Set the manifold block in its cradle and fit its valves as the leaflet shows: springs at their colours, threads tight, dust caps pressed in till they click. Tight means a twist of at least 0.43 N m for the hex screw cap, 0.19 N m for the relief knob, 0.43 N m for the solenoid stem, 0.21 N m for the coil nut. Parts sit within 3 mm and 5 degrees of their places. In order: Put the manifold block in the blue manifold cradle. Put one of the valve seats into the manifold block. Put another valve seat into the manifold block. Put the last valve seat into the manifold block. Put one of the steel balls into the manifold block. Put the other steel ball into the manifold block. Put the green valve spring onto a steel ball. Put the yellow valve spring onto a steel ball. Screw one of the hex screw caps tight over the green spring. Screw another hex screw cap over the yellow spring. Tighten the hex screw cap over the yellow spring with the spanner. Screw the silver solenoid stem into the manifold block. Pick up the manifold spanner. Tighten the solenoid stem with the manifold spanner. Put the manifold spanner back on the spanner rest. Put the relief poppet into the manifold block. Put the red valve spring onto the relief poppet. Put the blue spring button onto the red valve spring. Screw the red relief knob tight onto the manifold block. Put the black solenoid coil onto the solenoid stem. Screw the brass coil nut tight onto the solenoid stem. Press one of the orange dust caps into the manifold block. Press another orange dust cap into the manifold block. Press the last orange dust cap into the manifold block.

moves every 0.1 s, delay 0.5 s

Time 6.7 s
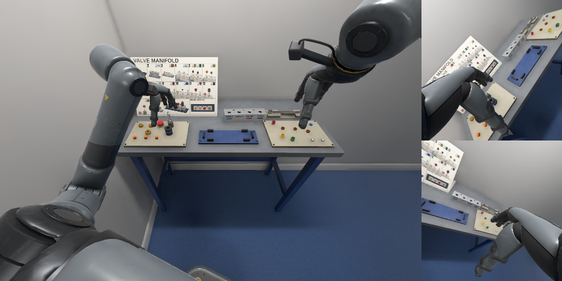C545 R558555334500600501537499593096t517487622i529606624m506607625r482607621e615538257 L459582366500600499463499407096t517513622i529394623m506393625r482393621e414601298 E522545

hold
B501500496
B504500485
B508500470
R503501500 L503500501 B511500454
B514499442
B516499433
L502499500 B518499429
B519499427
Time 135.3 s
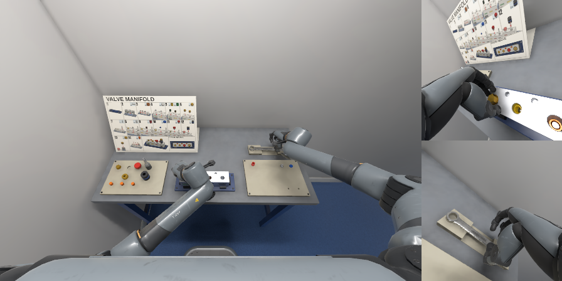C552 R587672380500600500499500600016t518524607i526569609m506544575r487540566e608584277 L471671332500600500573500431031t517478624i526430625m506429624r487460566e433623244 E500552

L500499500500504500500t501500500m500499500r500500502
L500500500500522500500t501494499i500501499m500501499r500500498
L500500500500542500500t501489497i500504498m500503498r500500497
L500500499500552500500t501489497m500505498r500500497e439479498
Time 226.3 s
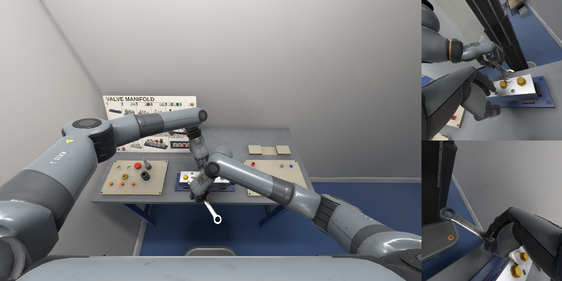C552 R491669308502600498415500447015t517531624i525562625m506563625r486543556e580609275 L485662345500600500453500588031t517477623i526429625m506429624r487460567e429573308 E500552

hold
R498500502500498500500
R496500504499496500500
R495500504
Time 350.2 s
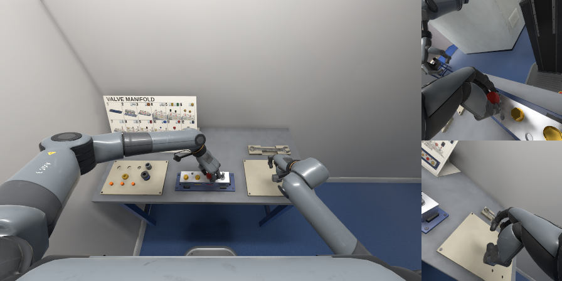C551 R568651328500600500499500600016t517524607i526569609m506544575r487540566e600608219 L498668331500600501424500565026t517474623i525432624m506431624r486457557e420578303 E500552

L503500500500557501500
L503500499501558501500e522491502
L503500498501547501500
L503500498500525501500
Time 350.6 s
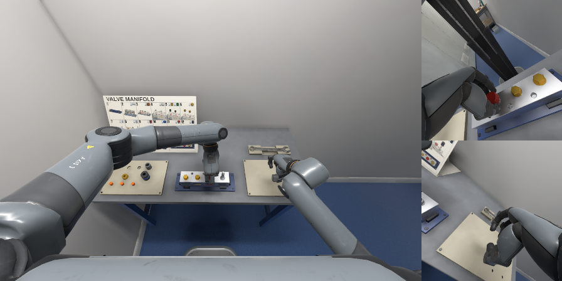C552 R567651328500600500499500600016t517524607i526569609m506544575r487540566e599608219 L498668332501600500499500600026t517474623i525433624m506431624r486457557e441579308 E500552

hold
hold
L502499498t499491498i500504499m500505499
L502498498t500497500i500502500m500502500
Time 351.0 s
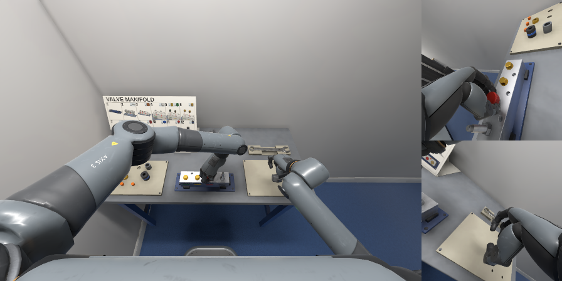C552 R567651328500600500499500600016t517524607i526569609m506544575r487540566e599608219 L498668332501600500574500567026t517475623i525433624m506431624r486457557e453575309 E500552

Lt500501500i500499500m500499500
L502498498t500501500i500499500
Lt500502500i500498500m500498500
L501498499501496500500t500502500i500498500m500498500
L500499500501477500500i500498500m500498500
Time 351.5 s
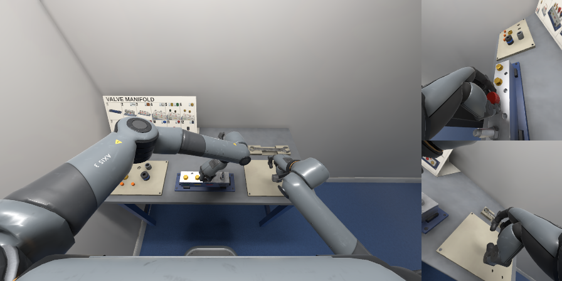C552 R567651328500600500499500600016t517524607i526569609m506544575r487540566e599608219 L498668332500600500587500550027t517475623i525432624m506431625r486457557e455573309 E500552

L499500501500455500500e492508498
L498500501499445500500
L498500501499443499500t500501500i500499500r500502504e475505500
L498500500500443499500r500501505
L499499500500443500500i500499500r500501505
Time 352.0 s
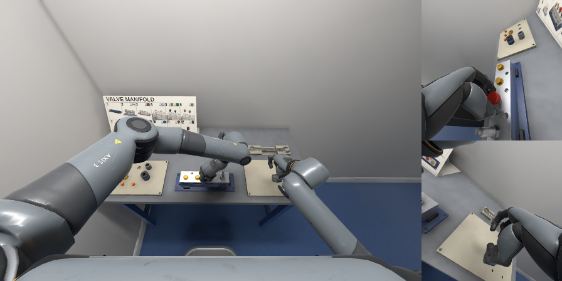C552 R567651328500600500499500600016t517524607i526569609m506544575r487540566e599608219 L499667332500600500586500551032t517478624i526429625m506429625r486457557e455573309 E500552

L499500499500443500500r500501505e451501494
L499500499500443499500r500501504
L500500499500442499500r500501503e446496487
L500499499500444499500
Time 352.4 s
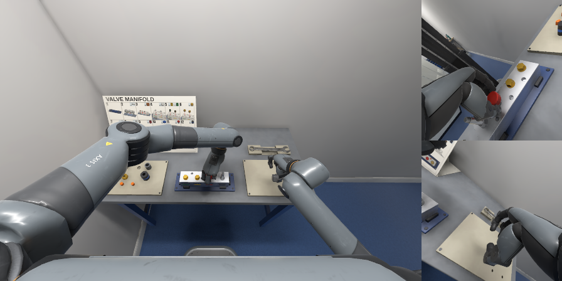C552 R567651328500600500499500600016t517524607i526569609m506544575r487540566e599607219 L498667331500600500539500592034t517478624i526428625m506428625r486457557e448576309 E500552

L500499499500452498500r500500501
L501500498500460498500e473483493
L501500499501463499500
L502499500501466499500m500499500e483491493
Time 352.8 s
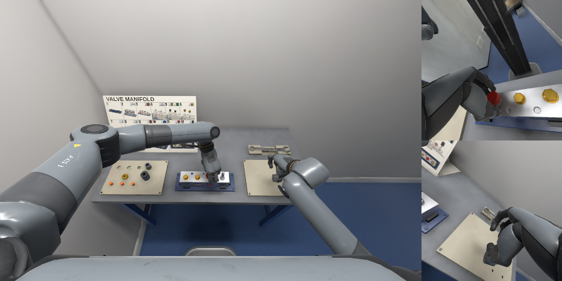C552 R567651328500600500499500600016t517524607i526569609m506544575r487540566e599608219 L498667332499600501456499590035t517479624i526427625m506428625r487459564e428577306 E500552

L502500498500470499500
L502500497500471499500
L501500498500470499500
L500500499501464500500
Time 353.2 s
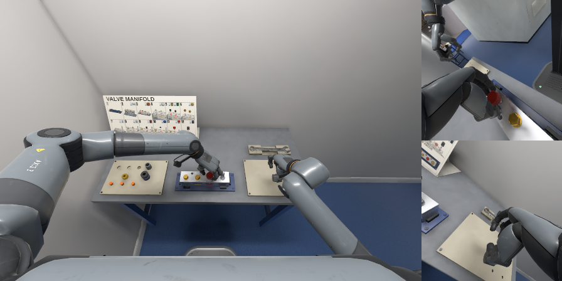C552 R568650328500600500499500600016t517524607i526569609m506544575r487540566e599608219 L498667332499600500406499534035t517479624i526427625m506428625r487460566e412572302 E500552

L500500500501457500500
L501500500502451500500
L501500501502446500500
L501500501501443501500
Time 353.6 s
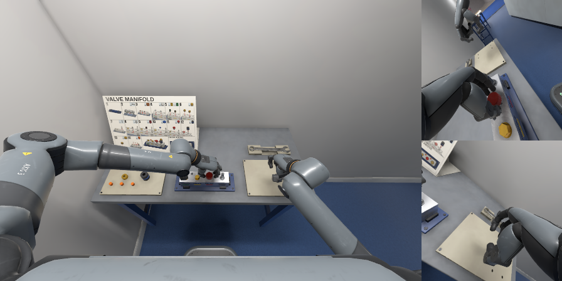C552 R567651328500600500499500600016t517524607i526569609m506544575r487540566e599608219 L499667331500600499402499481035t517479624i526427625m506427625r487459566e404574296 E500552

L500500501501442501500e547541472
L500500501501442501500
L500500501501442501500
L500500500500442501500e565518492
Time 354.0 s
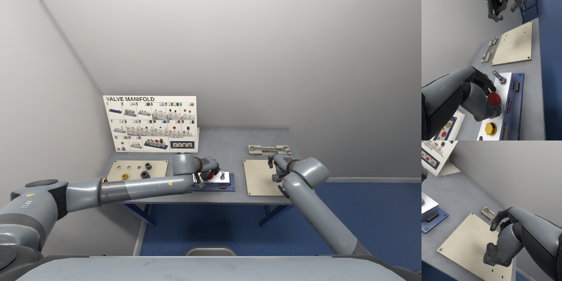C552 R568650328500600500499500600016t517524607i526569609m506544575r487540566e600608219 L499667331500600498424499435035t517479624i526427625m506427625r487459566e403597277 E500552

L500500500500442501500
L500500499500455502500
L500500498499478502500
hold
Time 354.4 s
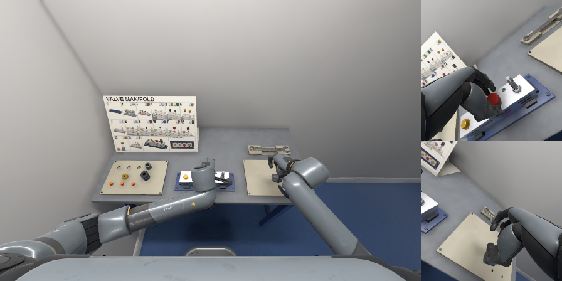C552 R567651328500600500499500600016t517524607i526569609m506544575r487540566e599608219 L500667331501600500508499400035t517479624i526427625m506427625r487459566e421616263 E500552

hold
hold
hold
L501502500t500497500i500503500m500503500
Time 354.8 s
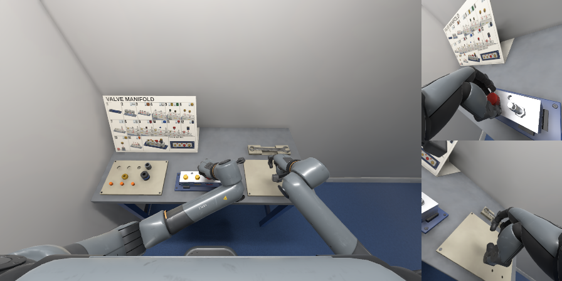C552 R567651328500600500499500600016t517524607i526569609m506544575r487540566e599608219 L500667332501600501576500436035t517479624i526427625m506427625r487459566e446621260 E500552

L501503500t500495500i500505500m500505500
Li500505500m500505500
Lt499496500i500505500m500500499
Lt500498499i500502499m500502499
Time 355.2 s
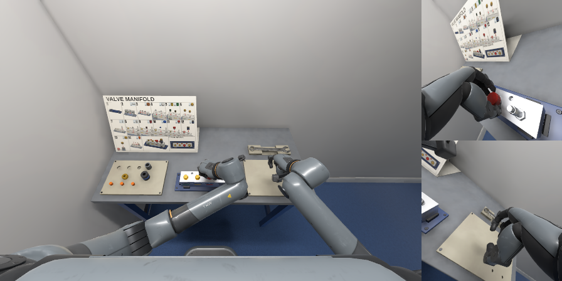C552 R568650328500600500499500600016t517524607i526569609m506544575r487540566e600608219 L500667331500600500580500439035t517479624i526427625m506427625r487459566e449621261 E500552

Lt500493498i500503499m500504499r500500498
Lt501491498i500504499m500505499r500500497
L500500500500504500500r500500497
L500500500500523500500m500505499r500500497e472500501
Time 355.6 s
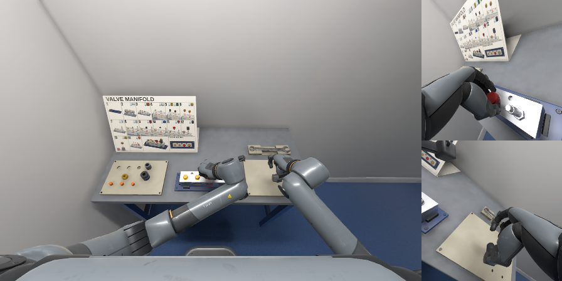C552 R567651328500600500499500600016t517524607i526569609m506544575r487540566e599608219 L499667331500600500580500439029t517476624i526431625m506430625r487459566e449621260 E500552

L500500500500545500500r500500497
L499500499500555500500t500492498i500504499m500506498r500500497e436490505
L499500499500557499500t500490498i500504499r500500497
L499500500500557500500t500489497i500505499m500506498e439475513
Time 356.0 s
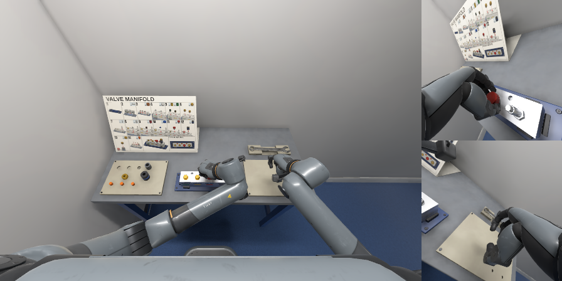C552 R567651328500600500499500600016t517524607i526569609m506544575r487540566e599608219 L500667331500600500579500439027t517474623i525431625m506430625r487459564e449621260 E500552

L499500500500557500500t500488497r500499498
L498500501500557500500r500499498e452460527
L498500501499557499500
L498500501499554499500t499488497r500499499
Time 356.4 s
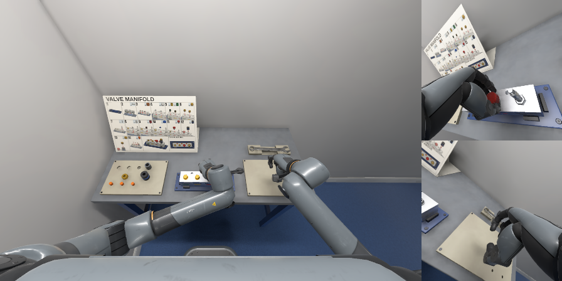C551 R567650328500600500499500600016t517524607i526569609m506544575r487540566e599608219 L500668331499600500536500407026t518474623i525433625m506431625r487459561e431619262 E500552

L499500501499550499500
L499500502499542499500e502440551
L499500503500534499500
L499500503500528500500e519452539
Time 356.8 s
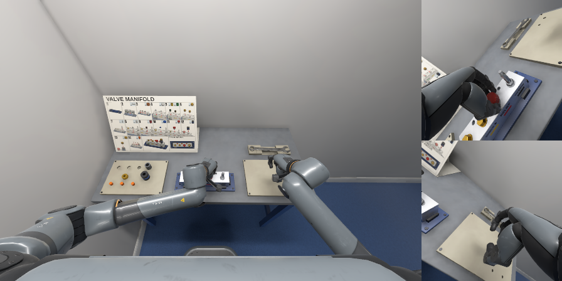C551 R567650328500600500499500600016t517524607i526569609m506544575r487540566e599608219 L500668331499600500463500407025t518474623i525433624m506431624r487459558e408606270 E500552

L499501504500527501500e521468529
L499501504500528501500e520487518
L500500504500531501500e515510505
L500500504499533500500e514526498
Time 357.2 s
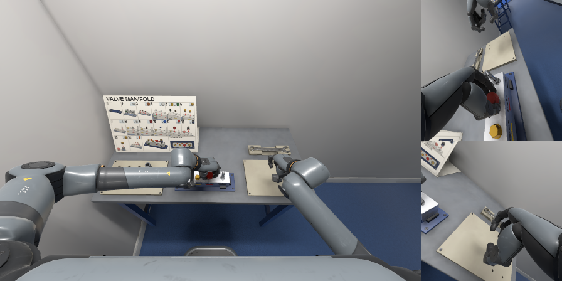C552 R568650328500600500499500600016t517524607i526569609m506544575r487540566e600607219 L499668330500600500408500460025t517474623i525433624m506431624r486458557e402583289 E500552

L500500503499536500500e520523501
L500500504500544500500
L501501504500552501500
L502501503500556501500
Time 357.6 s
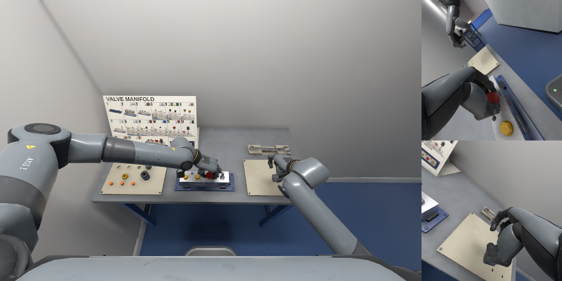C551 R567650328500600500499500600016t517524607i526569609m506544575r487540566e599608220 L498668331500600501400500507025t518474623i525433625m506431624r486458557e409569302 E500552

L502500502500557501500e556499515
L502500502500558501500
L503500501500558501500
L503500500500557501500e544495503
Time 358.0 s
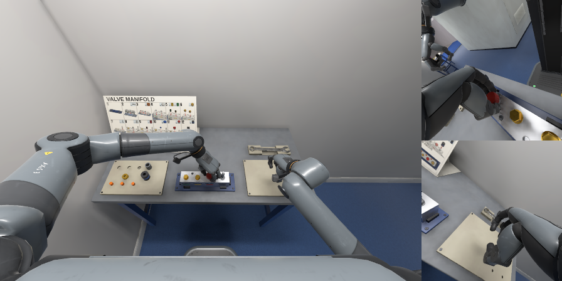C551 R568651328500600500499500600016t517524607i526569609m506544575r487540566e600608219 L498668331501600501419500559025t518473623i525432625m506430624r486458557e418578302 E500552

L503500500501558501500e536489503
L503500499501558501500
L503500498500554501500e516490502
L503500498500534501500
